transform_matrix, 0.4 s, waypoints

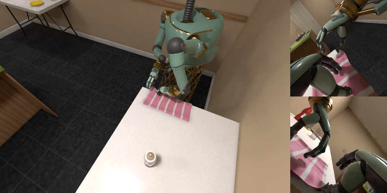R 323 165 43, 46 41 -79, 59 53 61, 49, tips 13 8 104, 18 70 105, 3 71 105. L 264 253 26, -10 -14 -99, -71 70 -2, 43, tips 13 -12 105, 18 -67 105, 4 -67 105. Camera 539 676 714, -19 -54 -82, -94 33 0
right matrix: -0.668 0.589 0.455 0.323 0.745 0.526 0.411 0.165 0.002 0.613 -0.790 0.043; gripper: 0.049; thumb: 0.013 0.008 0.104; index: 0.018 0.070 0.105; middle: 0.003 0.071 0.105
left matrix: -0.695 -0.712 -0.100 0.264 -0.700 0.701 -0.136 0.253 0.167 -0.024 -0.986 0.026; gripper: 0.043; thumb: 0.013 -0.012 0.105; index: 0.018 -0.067 0.105; middle: 0.004 -0.067 0.105

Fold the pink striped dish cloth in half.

right matrix: -0.668 0.589 0.455 0.324 0.744 0.527 0.411 0.166 0.002 0.613 -0.790 0.043; middle: 0.003 0.070 0.105
left matrix: -0.695 -0.712 -0.100 0.264 -0.699 0.702 -0.136 0.253 0.167 -0.024 -0.986 0.020; thumb: 0.013 -0.011 0.105
